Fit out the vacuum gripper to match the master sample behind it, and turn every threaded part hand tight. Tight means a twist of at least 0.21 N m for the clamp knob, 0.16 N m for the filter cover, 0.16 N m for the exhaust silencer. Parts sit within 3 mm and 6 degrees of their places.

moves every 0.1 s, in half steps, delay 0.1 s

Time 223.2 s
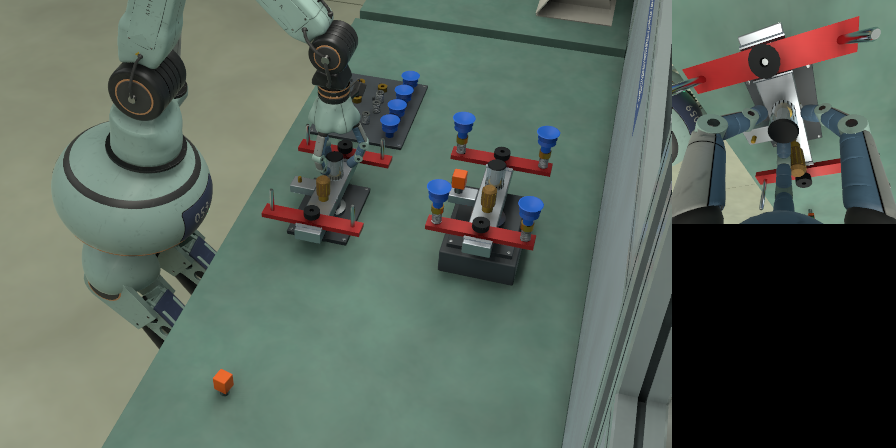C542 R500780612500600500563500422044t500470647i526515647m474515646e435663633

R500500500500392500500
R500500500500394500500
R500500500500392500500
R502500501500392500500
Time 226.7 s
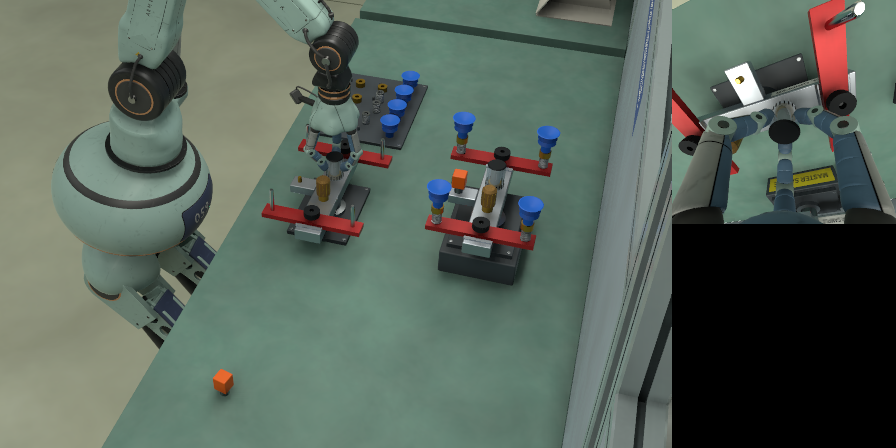C542 R500781612499600500595500530026t500479646i519510646m483512646e436663633

R500500500500614500500
R500500500501612498500
R501500498501612498500
R501498498500610500500
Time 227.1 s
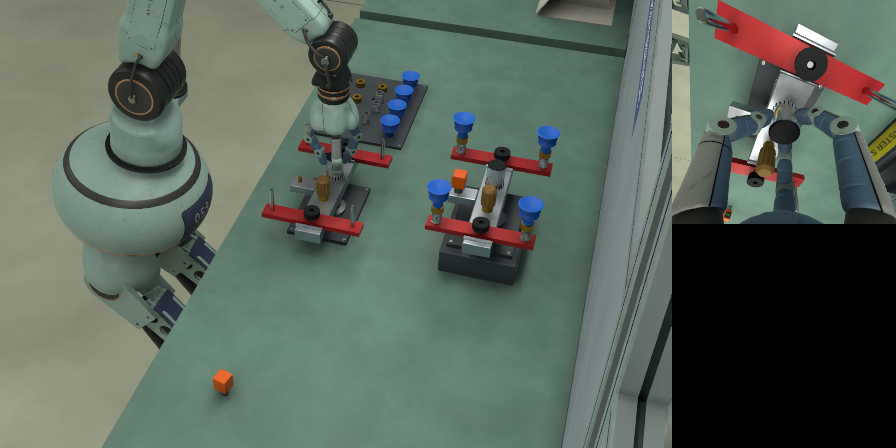C542 R500781612500600500585500447026t500479646i519511646m483511646e435663633

R503498499500612500500
R503500499500612500500
R501500498500606500500
R501500498498592499500
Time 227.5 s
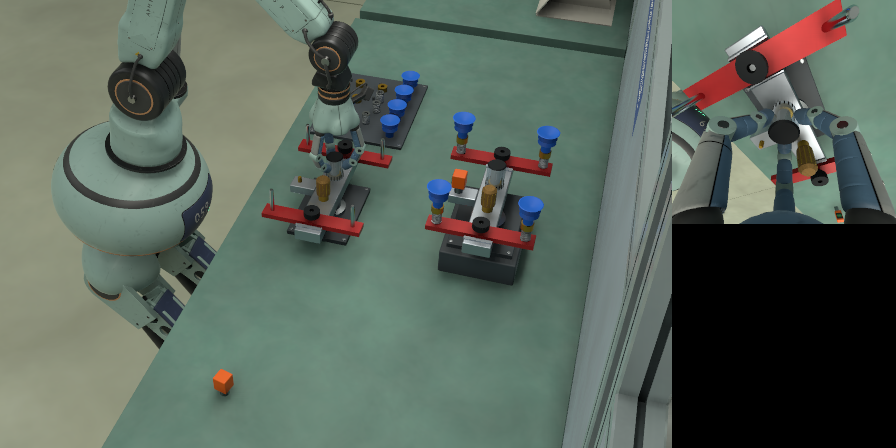C542 R500781612500600501507501400026t500479646i519510646m483512646e436663633

R501500498498570499500
R503498499500548500500
R503500499500530500500t500525486i468487480m524481482
R504500497498516499500
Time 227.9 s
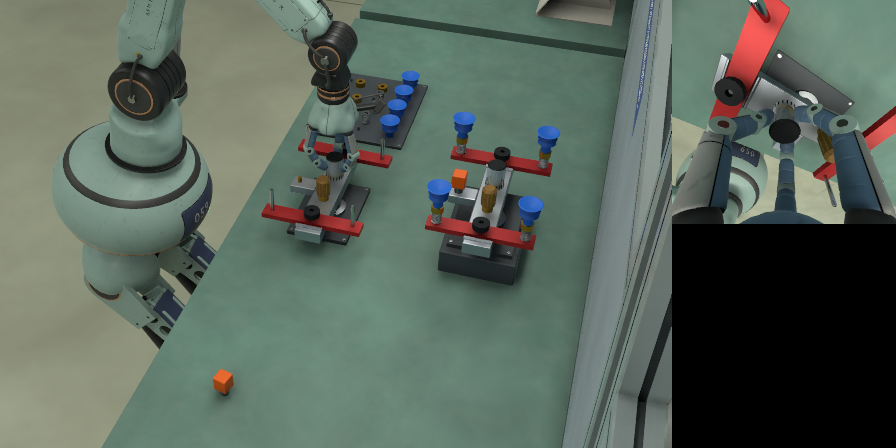C542 R499781612500600500468500405026t500479646i521508646m485514645e435663633

Ri467488480m523479482
hold
hold
R504498497500512500500i467489480m523478482
R504498497500524500500
